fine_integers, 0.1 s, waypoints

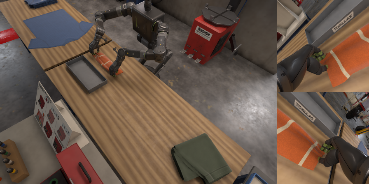R 527 -155 34, -9 -6 -99, 99 5 -10, 25, tips 15 27 124, 21 67 125, 4 67 125, -12 67 122, -28 69 109. L 535 173 34, -9 0 -100, -100 2 9, 25, tips 15 -27 124, 21 -67 126, 4 -67 125, -12 -67 122, -28 -69 110. Base. Camera 1051 1012 1095, -42 -42 -81, -76 65 6
52676,-15470,3380,-21414,-22534,1629,2487,1462,2685,12428,2120,6682,12533,389,6662,12517,-1222,6694,12168,-2791,6855,10938,53521,17263,3354,21591,-21923,-985,2460,1464,-2711,12428,2117,-6670,12556,380,-6671,12539,-1246,-6695,12164,-2798,-6892,10951,0,0,0

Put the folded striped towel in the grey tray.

52394,-15493,5380,-21780,-22896,935,4125,1452,1865,12412,2119,7461,12524,388,7489,12521,-1221,7552,12165,-2787,7747,10934,52816,17205,5354,21928,-22260,-275,4149,1454,-1858,12444,2117,-7487,12536,381,-7493,12526,-1245,-7527,12161,-2795,-7773,10948,-50,-4,0
